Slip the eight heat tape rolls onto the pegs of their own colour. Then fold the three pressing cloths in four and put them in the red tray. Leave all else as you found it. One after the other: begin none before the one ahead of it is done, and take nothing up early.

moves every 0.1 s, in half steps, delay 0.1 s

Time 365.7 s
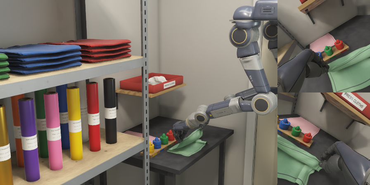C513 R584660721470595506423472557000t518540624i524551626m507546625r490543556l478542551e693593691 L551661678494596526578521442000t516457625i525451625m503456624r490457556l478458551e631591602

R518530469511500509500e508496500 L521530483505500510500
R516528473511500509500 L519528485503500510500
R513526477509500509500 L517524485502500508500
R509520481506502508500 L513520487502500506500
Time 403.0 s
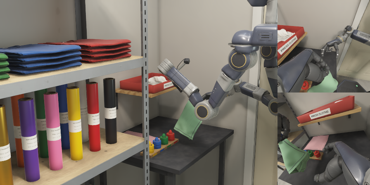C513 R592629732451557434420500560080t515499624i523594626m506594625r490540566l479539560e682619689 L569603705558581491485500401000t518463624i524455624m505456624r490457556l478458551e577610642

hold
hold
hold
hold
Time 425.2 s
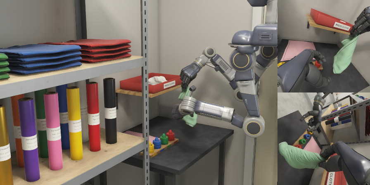C513 R562600737461587531438500422000t516537626i525551625m509551628r490543556l478542551e646610734 L559629691549557566580500440051t515486625i523421625m506420625r490459566l479461559e624620614

hold
hold
hold
hold
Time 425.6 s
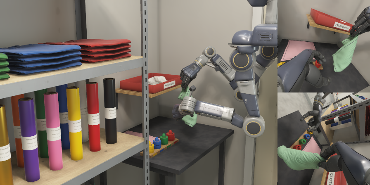C513 R562600737461587531438500422000t516537626i525551625m509551628r490543556l478542551e646610734 L559629691549557566580500440051t515486625i523421625m506420625r490459566l479461559e624620614

hold
hold
hold
hold
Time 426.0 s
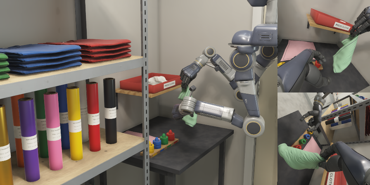C513 R562600737461587531438500422000t516537626i525551625m509551628r490543556l478542551e646610734 L559629691549557566580500440051t515486625i523421625m506420625r490459566l479461559e624620614

hold
hold
hold
hold
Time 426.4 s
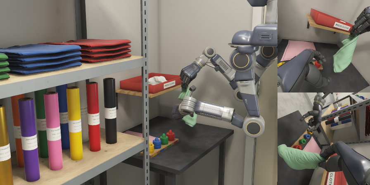C513 R562600737461587531438500422000t516537626i525551625m509551628r490543556l478542551e646610734 L559629691549557566580500440051t515486625i523421625m506420625r490459566l479461559e624620614

hold
hold
hold
hold
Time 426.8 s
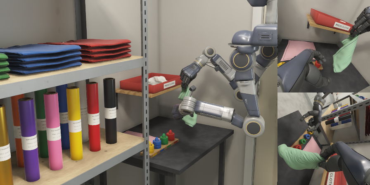C513 R562600737461587531438500422000t516537626i525551625m509551628r490543556l478542551e646610734 L559629691549557566580500440051t515486625i523421625m506420625r490459566l479461559e624620614

hold
hold
hold
hold
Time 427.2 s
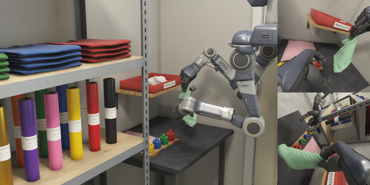C513 R562600737461587531438500422000t516537626i525551625m509551628r490543556l478542551e646610734 L559629691549557566580500440051t515486625i523421625m506420625r490459566l479461559e624620614

hold
R504494498502496504500
R506490498503490510500
R508486498505482514500
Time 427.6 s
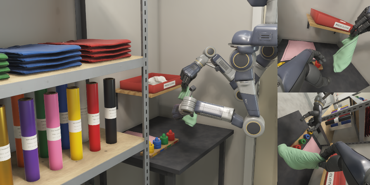C513 R562599736457585531441499420000t516537626i525551625m509551628r490543556l478542551e647610734 L559629691549557566580500440051t515486625i523421625m506420625r490459566l479461559e624620614

R510484497507478516500
R510482495507478518500
R508482496507478520500
R508484496507476520500
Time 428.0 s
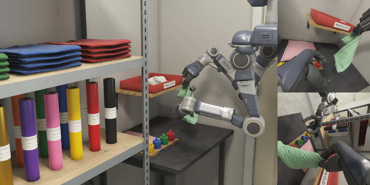C513 R563595735442577527455497411000t517537626i525551625m509551628r490543556l478542551e650611733 L559629692549557566580500440051t515486625i523421625m506420625r490459566l479461559e624620614

R508484496507476518500
R506484496505478518500
R506484496505478518500
R508484496507478518500
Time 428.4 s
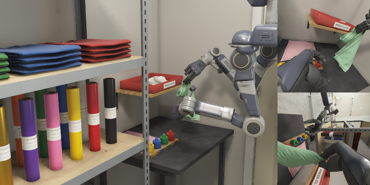C513 R564592734428566519472496404000t517537626i525551625m509551628r490543556l478542551e652612733 L559629692549557566580500440051t515486625i523421625m506420625r490459566l479461559e624620614

R508482496507478518500
R506484498507478516500
R506488498505482514500
R504490498503486512500
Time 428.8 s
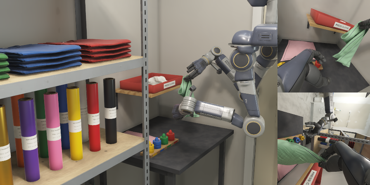C513 R564588734418556510487499401000t517537626i525551625m509551628r490543556l478542551e653612734 L559629692549557566580500440051t515486625i523421625m506420625r490459566l479461559e624620614

R502492498502490508500
R502494498502494504500
hold
hold
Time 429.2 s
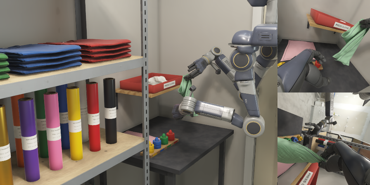C513 R564587733416553507492500400000t517537626i525551625m509551628r490543556l478542551e653612734 L559629692549557566580500440051t515486625i523421625m506420625r490459566l479461559e624620614

hold
hold
hold
hold
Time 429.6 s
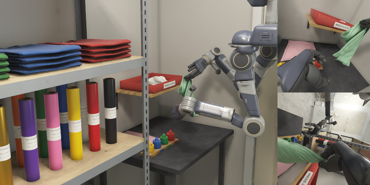C513 R564587733416553507492500400000t517537626i525551625m509551628r490543556l478542551e653612734 L559629692549557566580500440051t515486625i523421625m506420625r490459566l479461559e624620614

hold
hold
hold
hold
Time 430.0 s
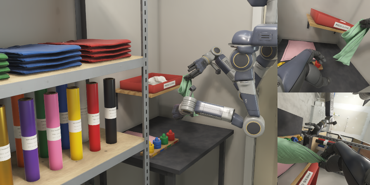C513 R564587733416553507492500400000t517537626i525551625m509551628r490543556l478542551e653612734 L559629692549557566580500440051t515486625i523421625m506420625r490459566l479461559e624620614

hold
hold
hold
hold
